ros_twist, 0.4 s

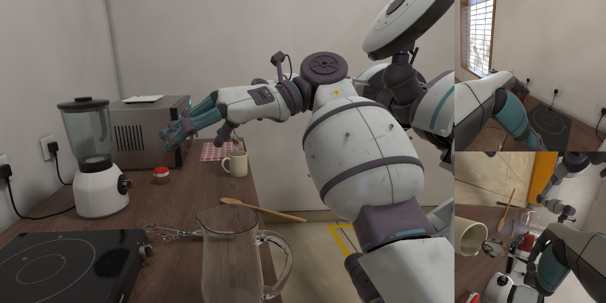R 619 -355 235, 85 36 -39, -39 92 0, 0, tips 24 45 134, 28 65 135, 9 56 81. L 685 243 331, 71 -28 -64, -56 -77 -29, 119, tips 21 13 152, 30 -130 154, 6 -130 154. Camera 628 753 467, 1 -95 -31, -100 1 -4

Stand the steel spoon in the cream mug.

right_twist: {linear: {x: -0.004, y: 0.004, z: -0.113}, angular: {x: 0.09, y: 0.12, z: -0.02}}
right_gripper: {position: 0.000}
right_thumb: {thumb_x: 0.000, thumb_y: 0.000, thumb_z: 0.000}
right_index: {index_x: 0.000, index_y: 0.000, index_z: 0.000}
right_middle: {middle_x: 0.000, middle_y: 0.000, middle_z: 0.000}
left_twist: {linear: {x: 0.000, y: 0.000, z: 0.000}, angular: {x: 0.00, y: 0.00, z: 0.00}}
left_gripper: {position: 0.119}
left_thumb: {thumb_x: 0.000, thumb_y: 0.000, thumb_z: 0.000}
left_index: {index_x: 0.000, index_y: 0.000, index_z: 0.000}
left_middle: {middle_x: 0.000, middle_y: 0.000, middle_z: 0.000}
